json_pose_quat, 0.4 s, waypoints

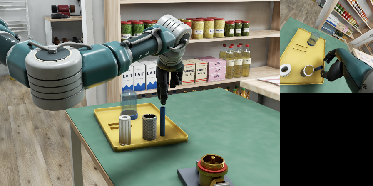R 488 -379 123, 0 0 -100, 65 76 0, 34, tips 16 23 124, 23 71 125, 6 72 125, -10 40 66, -21 39 60. Base. Camera -122 -1050 411, 59 75 -29, 79 -62 0
{"arm": {"position": [0.488, -0.379, 0.123], "rotation": [0.001, -0.344, -0.939, -0.002], "gripper": 0.034, "thumb": [0.016, 0.023, 0.124], "index": [0.023, 0.071, 0.125], "middle": [0.006, 0.072, 0.125], "ring": [-0.010, 0.040, 0.066], "little": [-0.021, 0.039, 0.060]}, "base": [0.000, 0.000, 0.000]}

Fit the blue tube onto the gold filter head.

{"arm": {"position": [0.489, -0.375, 0.120], "rotation": [0.001, -0.339, -0.941, -0.002], "gripper": 0.033, "thumb": [0.015, 0.023, 0.124], "middle": [0.006, 0.071, 0.125], "ring": [-0.009, 0.040, 0.066], "little": [-0.022, 0.040, 0.060]}}
